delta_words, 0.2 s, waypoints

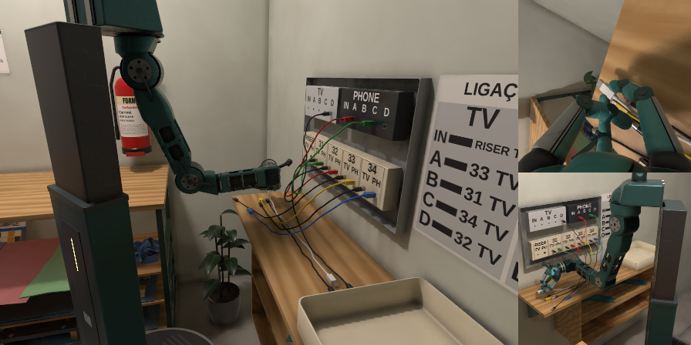R 41 432 1192, 0 71 71, -1 71 -71, 24, tips 0 29 106, 14 8 154, -14 8 154. Base. Camera 493, 0 30 95, 100 -1 0

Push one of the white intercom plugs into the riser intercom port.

R left 2 up 10 near 15 cw 5 close 15t500500499i495497498m505497498 B500500500
